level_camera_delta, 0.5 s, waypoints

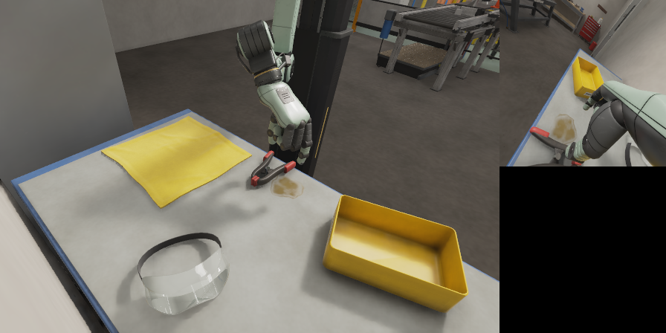R 114 405 571, 0 100 -1, 62 -1 -78, 57, tips 20 4 149, 20 108 150, 8 53 89, -14 48 80. Camera 525, 3 64 77, 100 -5 0

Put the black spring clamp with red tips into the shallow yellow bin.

R464529537502471501501t500499500i500500500m500499501r500500501
